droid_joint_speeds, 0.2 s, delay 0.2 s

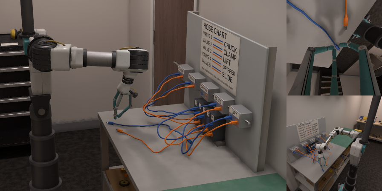R joints 88 15 -109 108 95 -62 -86, 408 111 56, -23 17 -96, -97 8 24, 14, tips 0 -7 200, 23 13 200, -6 4 199. Torso joints 454. Base. Camera -143 -2156 1025, 28 90 -34, 96 -29 1

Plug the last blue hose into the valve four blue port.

[-0.11, -0.12, -0.04, -0.16, -0.04, 0.00, -0.08, 0.92, 0.000, 0.000, 0.000, 0.000, 0.000, 0.000, 0.000, 0.000, 0.000, 0.000, 0.000, 0.000, 0.00]
